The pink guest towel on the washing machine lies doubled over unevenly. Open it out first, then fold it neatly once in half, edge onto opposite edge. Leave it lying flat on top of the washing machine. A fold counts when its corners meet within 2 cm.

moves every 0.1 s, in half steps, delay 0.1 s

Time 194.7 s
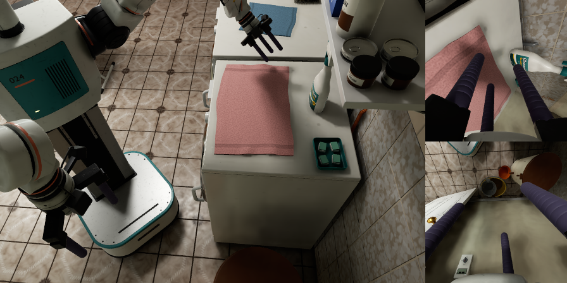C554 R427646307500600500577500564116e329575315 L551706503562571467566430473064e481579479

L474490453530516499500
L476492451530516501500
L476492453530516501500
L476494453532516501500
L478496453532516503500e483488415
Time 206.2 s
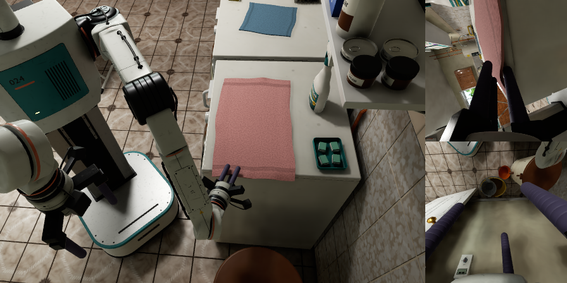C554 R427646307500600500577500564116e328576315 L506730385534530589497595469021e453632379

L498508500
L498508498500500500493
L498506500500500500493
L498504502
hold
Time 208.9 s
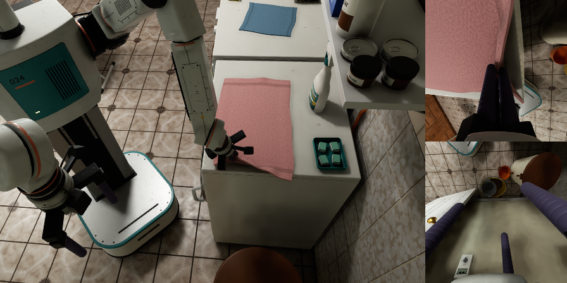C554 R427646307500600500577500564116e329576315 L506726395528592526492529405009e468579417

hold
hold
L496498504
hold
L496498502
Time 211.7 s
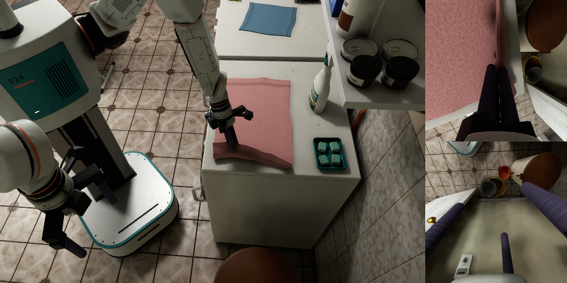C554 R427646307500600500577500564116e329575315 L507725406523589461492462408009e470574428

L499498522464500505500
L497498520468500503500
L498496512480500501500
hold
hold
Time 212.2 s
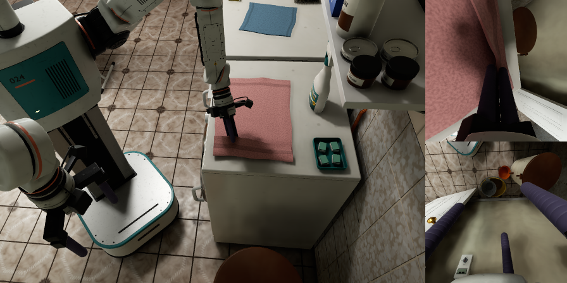C554 R427646307500600500577500564116e329575315 L507725410521577439493439421009e481578447

hold
hold
hold
hold
L498500502
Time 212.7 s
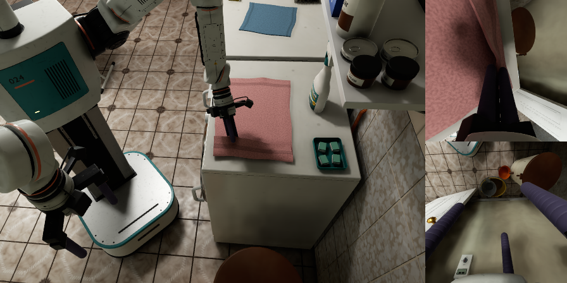C554 R427646307500600500577500564116e329575315 L507725410521577439493439421009e481579448

hold
L498498500
hold
hold
L498496506492502500500
L498494512478502501500
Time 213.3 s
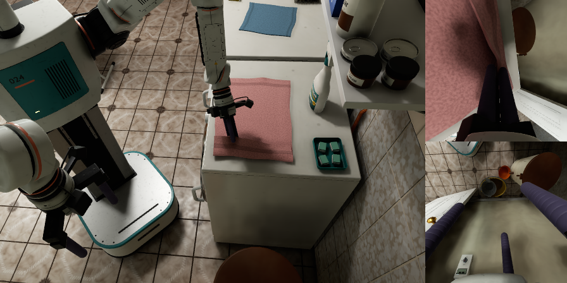C554 R427646307500600500577500564116e329575315 L507725410521577439493439421009e481579448

L499494516468500503500
L499496518464500503500
L499496518464500503500
L497496518464500503500
L499494526466500503500
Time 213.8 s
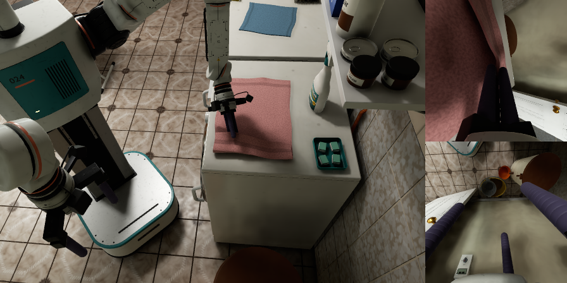C554 R427646307500600500577500564116e329575315 L508724415519555419495418443009e490593476

L502494542472500503500
L505496566480500501500
L507496584
L505496568
L501496530
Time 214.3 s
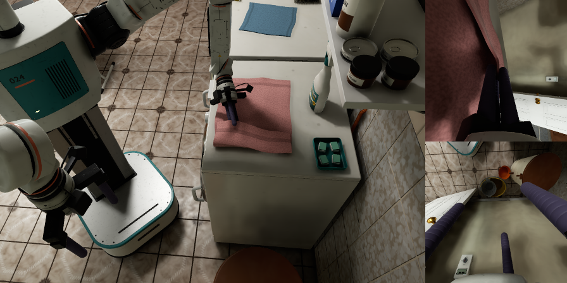C554 R427646307500600500577500564116e329575315 L509724431518540410496409459009e491600488

hold
hold
hold
hold
hold
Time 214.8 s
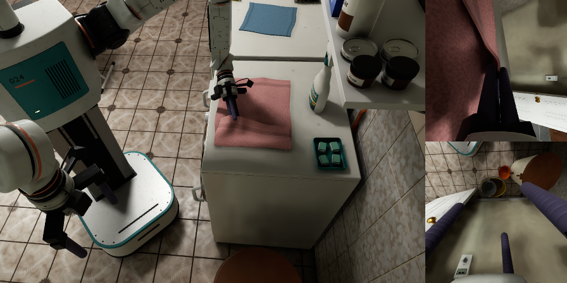C554 R427646307500600500577500564116e329575315 L510724433518539410496409459009e491601488

hold
L498496498
hold
hold
hold
L504498540
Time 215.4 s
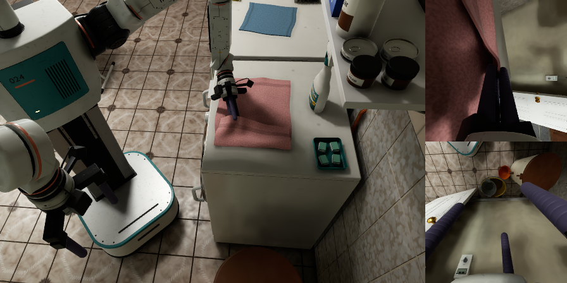C554 R427646307500600500577500564116e329575315 L510724433518539410496409459009e491600488

L511498580
L512498597
L512498595
L513500591
L515500591
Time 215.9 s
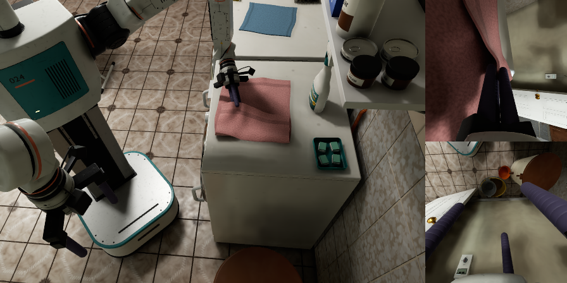C554 R427646307500600500577500564116e329575315 L513724454518540410496409459009e490603493

L515502591
L512504593
L510506592
L509508584
L504506550
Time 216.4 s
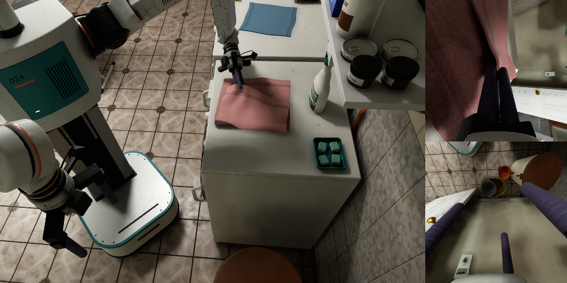C554 R427646307500600500577500564116e329575315 L517725477518540410496409459009e489609500

L499500516
hold
hold
hold
hold
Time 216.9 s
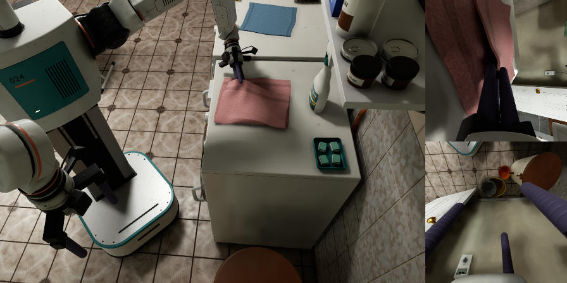C554 R427646307500600500577500564116e329575315 L518726484518539410496409459009e489612502

hold
hold
L520496503510488496500
L542492508518478493500
L538490511518472495500e503464468
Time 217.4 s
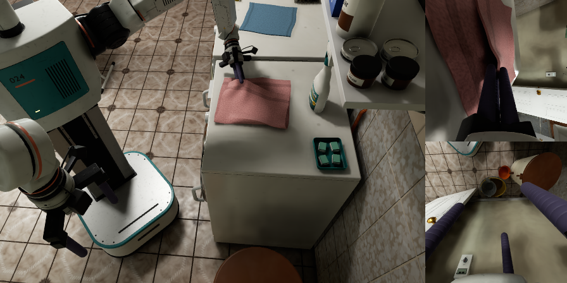C554 R427646307500600500577500564116e329575315 L522726485524543413497411455009e490609499

L523492515516468499500e501466472
L509492518512466500500
L497494522508466500500
L491494524506466502500
L487494524504464504500
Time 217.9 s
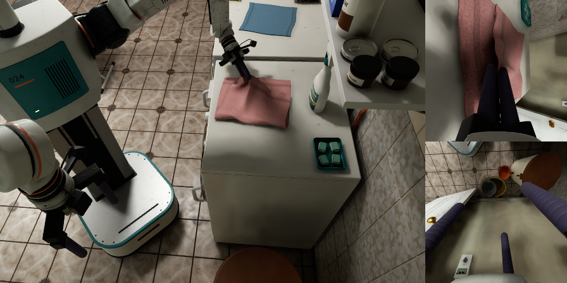C554 R427646307500600500577500564116e329575315 L526724489548553430512417446009e490601492

L481494525502464504500
L479494525502468502500
L485496513500480502500
L494498504
hold
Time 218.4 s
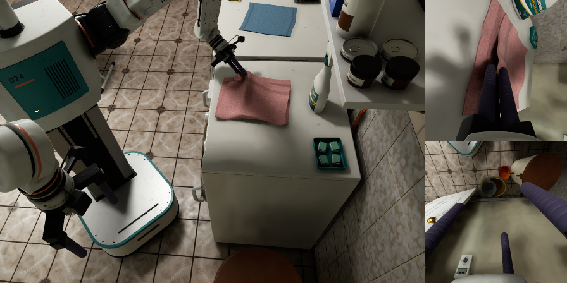C554 R427646307500600500577500564116e329575315 L522724494563555445529418450009e489599490

hold
hold
hold
hold
L484498507496506498500
L469500515494514498500
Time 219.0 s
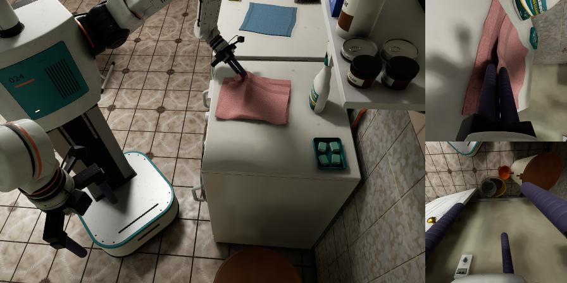C554 R427646307500600500577500564116e329575315 L522724494563555445528418450009e489600491

L465502517492516500500
L463502515492516502500
L461500513492514502500
L464500511494514502500
L478498505
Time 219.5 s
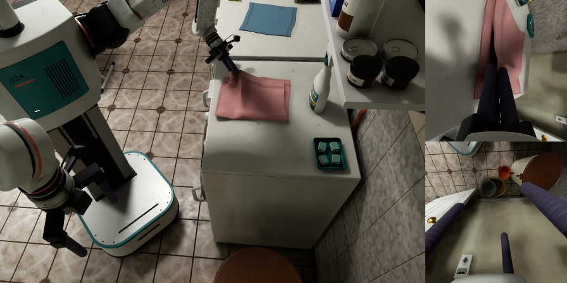C554 R427646307500600500577500564116e329575315 L513725499554551433522415453009e488605498

hold
hold
L498498500
hold
hold
R496498502500534500500e508490512
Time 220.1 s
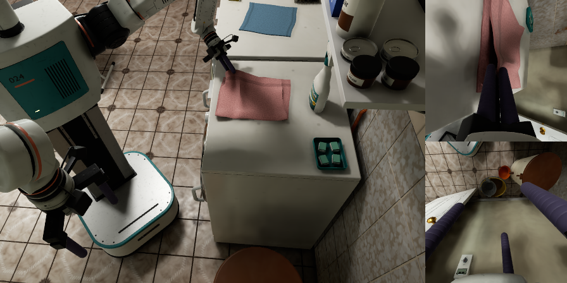C554 R427646307500600500577500564116e329575315 L511725499552551431521415452009e488605499

R496498500500570500500
R496498500500580500500
R496498500500580500500
R496498500500580500500e506490510
R496498500498580500500
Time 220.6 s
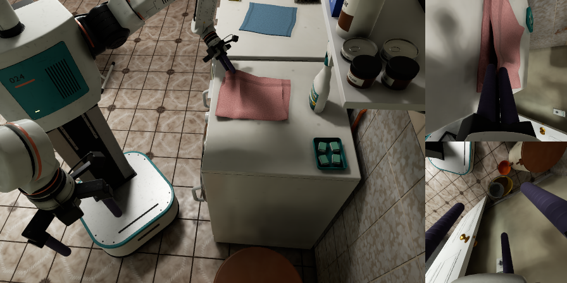C554 R427646307500600501600500504116e329572318 L511725499552551431521415452009e488605499

R496498502498580500500
R498498502500580498500
R498498500500580498500
R496498500500580500500e509488514
R496498500500580500500
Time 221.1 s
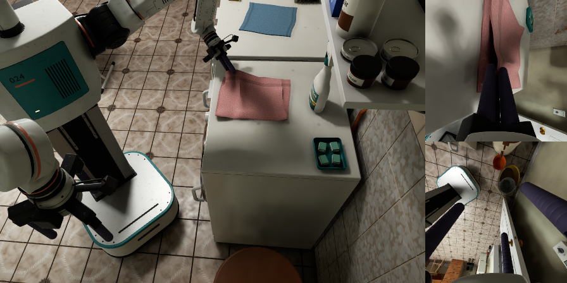C554 R427646307500600500579500439116e330571319 L511725499552551431521415452009e488605499

R496498500500580500500
R496500500500580500500
R496498500500580500500
R496498502500582500500e509486518
R496498502498582500500
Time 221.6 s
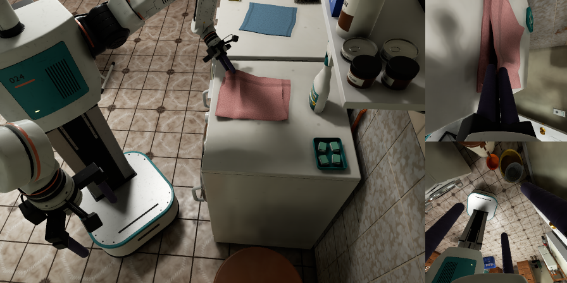C554 R427646307500600501513501401116e331568323 L511725499552551431521415452009e488605499

R498498502498582500500
R498498500500560500500
R496498498500526500500
hold
hold
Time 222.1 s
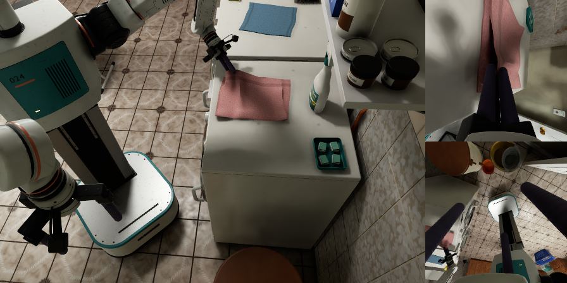C554 R427646307500600500455500411116e332565327 L511725499552551431521415452009e488605499

hold
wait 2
R496498502
hold
hold
L498498500500504500500
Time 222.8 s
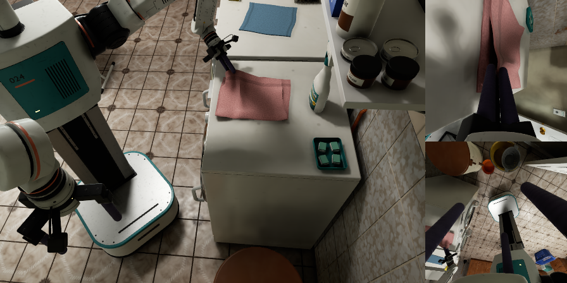C554 R427646307500600500455500410116e332565327 L511725499552551431521415452009e488605499

R496500500 L506504492496514502500
L517512485494524504500
L523514483494528504500
L525512483494528502500
R496498500 L525506483496522504500
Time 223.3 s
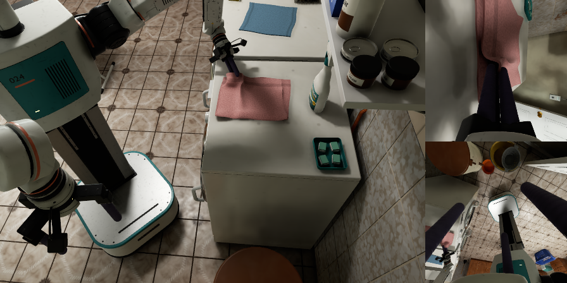C554 R427646307500600500456500410116e332565327 L516728495535548420513413453009e489610501

L527502483498516506500
L529498483498514504500
L531498485498510506500
L533496487500506506500
L530494489500502506500
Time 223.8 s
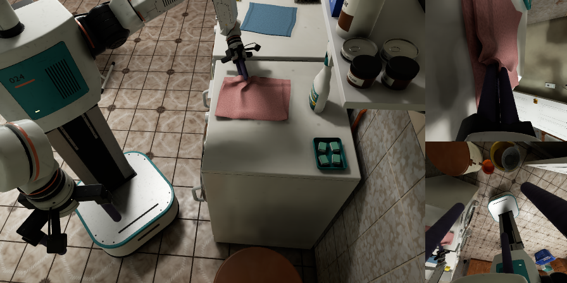C554 R427646307500600500455500410116e332565326 L524729491523548415513412454009e489612501

L516494493
hold
hold
hold
L490492512500500504500
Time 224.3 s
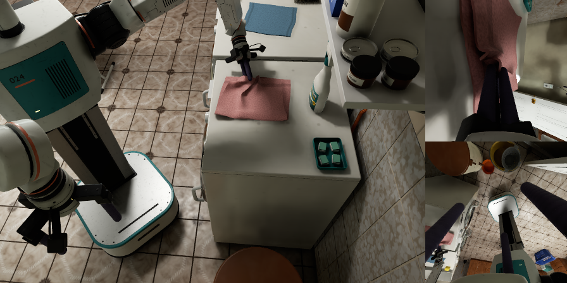C554 R427646307500600500456500410116e332565327 L527728490521548415514413454009e490612500

L479486523500500506500
L473484527500502506500
L469486525502502506500e496494506
L467490523502502506500
L469492521502504504500
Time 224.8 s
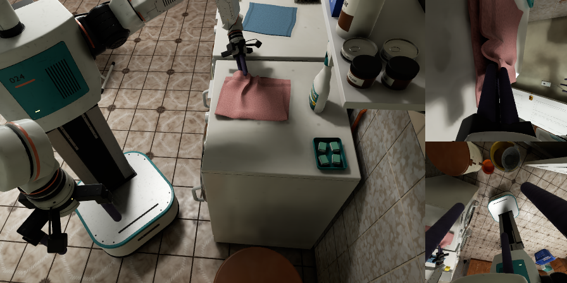C554 R427646307500600500456500410116e332565327 L522725496518550415519414453009e490611500

L479496513
hold
hold
hold
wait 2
L490502502
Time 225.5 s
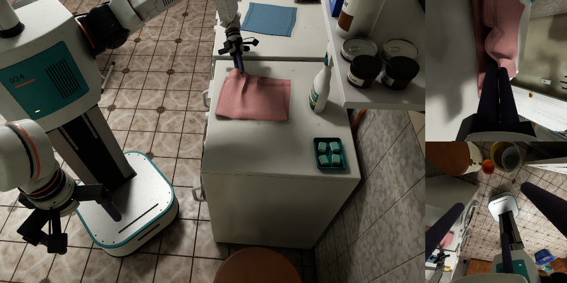C554 R427646307500600500456500410116e332565326 L519725498516551416519415452009e489611501

L486508501500502496500
L488512502500506492500
L492514502502508488500
L494508500502504490500
hold
